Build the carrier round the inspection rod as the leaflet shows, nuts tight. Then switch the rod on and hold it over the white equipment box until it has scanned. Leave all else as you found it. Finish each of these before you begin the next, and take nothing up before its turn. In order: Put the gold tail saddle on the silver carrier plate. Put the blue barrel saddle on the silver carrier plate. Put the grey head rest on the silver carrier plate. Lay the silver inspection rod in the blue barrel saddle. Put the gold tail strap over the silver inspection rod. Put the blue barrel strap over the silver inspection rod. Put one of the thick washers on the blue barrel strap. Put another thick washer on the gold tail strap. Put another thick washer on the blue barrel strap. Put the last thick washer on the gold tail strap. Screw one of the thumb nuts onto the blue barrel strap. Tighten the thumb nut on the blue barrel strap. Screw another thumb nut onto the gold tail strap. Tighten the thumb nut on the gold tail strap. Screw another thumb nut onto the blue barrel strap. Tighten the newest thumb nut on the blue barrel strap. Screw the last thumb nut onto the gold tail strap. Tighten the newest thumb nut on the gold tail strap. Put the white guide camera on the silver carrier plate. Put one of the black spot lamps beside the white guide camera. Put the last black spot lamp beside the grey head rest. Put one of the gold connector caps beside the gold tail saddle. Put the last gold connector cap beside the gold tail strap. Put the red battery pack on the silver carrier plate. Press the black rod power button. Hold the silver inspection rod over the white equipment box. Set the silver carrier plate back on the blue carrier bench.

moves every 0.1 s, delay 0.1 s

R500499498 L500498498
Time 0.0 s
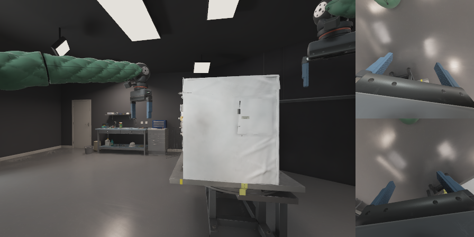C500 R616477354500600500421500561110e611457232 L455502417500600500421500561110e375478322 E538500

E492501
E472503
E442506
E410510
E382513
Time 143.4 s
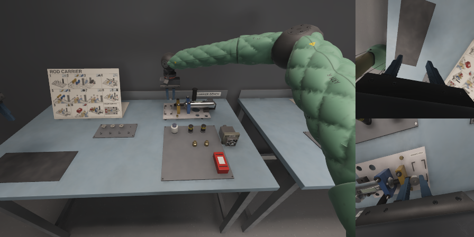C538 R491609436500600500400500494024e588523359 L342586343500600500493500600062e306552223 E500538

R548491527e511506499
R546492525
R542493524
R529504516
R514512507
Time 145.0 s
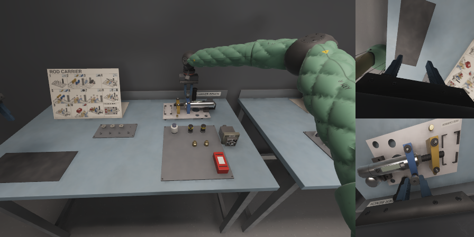C538 R516611451500600500400500495024e599528358 L341586343500600500493500600062e306552222 E500538

R501504499
R501502498
R501500498
hold
hold
R501500499500523500500e488500503
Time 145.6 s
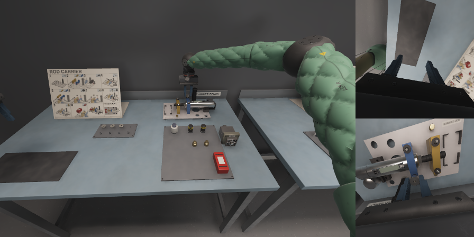C538 R516613451500600500400500495024e599529358 L341586343500600500493500600062e306552222 E500538

R501500499500546500500
R501500499501555500500
R501500499500555500500e486496503
R501500499500556500500
R501500499500556500500
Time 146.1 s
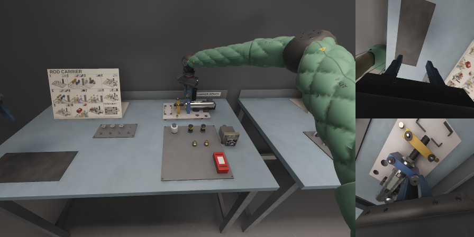C538 R516613452500600500423500564024e596525358 L341586343500600500493500600062e306552223 E500538

R501500499500556500500e484494502
R501500499500555500500
R501500499500556500500
R502500499500555500500e483493502
R502500499500556500500
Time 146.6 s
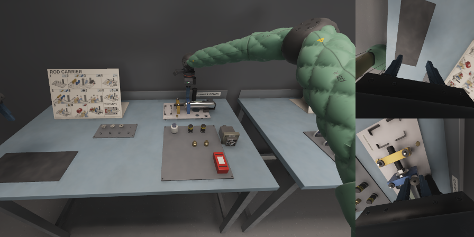C538 R516613452500600500517500598024e593519357 L341586343500600500493500600062e306552223 E500538

R501500499500558499500
R501500499500559499500e479493501
R501500499500558500500
R502500499500558500500e478492501
R502500498500557500500
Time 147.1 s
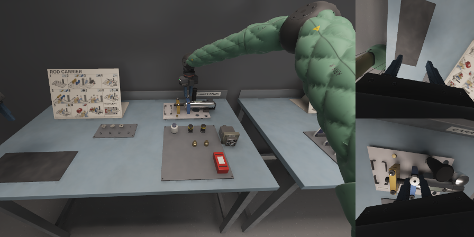C538 R516613452500600500595500530024e586510356 L341586343500600500493500600062e306552223 E500538

R502500498500559499500
R501500498500558499500
R501500498500558500500e472492500
R502500498500557500500e473495501
R502500498500556499500e483503503
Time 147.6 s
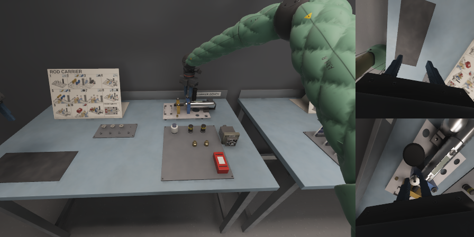C538 R516613452499600500571501430024e577502354 L341586343500600500493500600062e306552223 E500538

R502500498500556499500e491508505
R502500498500555500500e493510506
R501500498500556500500e493511506
R501500498500549500510e494511506
R501500498500526500509e498514507
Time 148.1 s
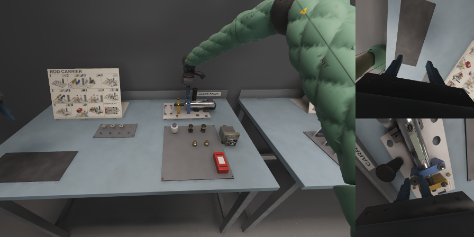C538 R516613452500600500475500403024e574499353 L342586343500600500493500600062e306552223 E500538

R501501498499498500500e510523509
R501499499499469500500e532543513
R501498499500450501500e547562516
R502499499500445501500e544571514
R503498500501444500500e530566512
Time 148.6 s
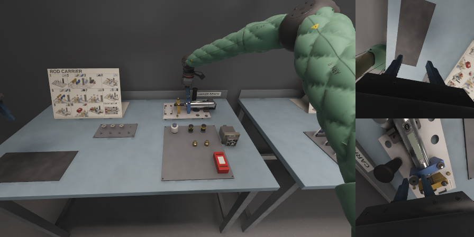C538 R516614451500600499492499400033e589513356 L342586343500600500493500600062e306552223 E500538

R502499500501444500500
R500498498500445500500
R499498498500445500500
R500498499500445500500
R502499499500444500500
